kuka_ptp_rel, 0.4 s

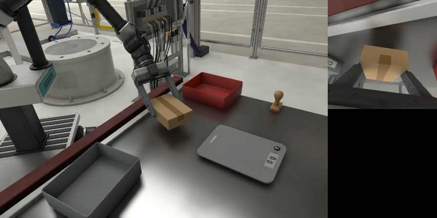R joints -101 53 -14 93 -62 35 124, 190 612 63, 65 28 -71, -39 92 0, 98. Torso joints 180. Camera 896 529 512, -84 9 -54, 15 99 -7

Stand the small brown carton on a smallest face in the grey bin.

PTP_REL {A1 -0.02, A2 -0.14, A3 0.00, A4 0.03, A5 0.10, A6 0.06, A7 -0.14}
GRIP(88.3)
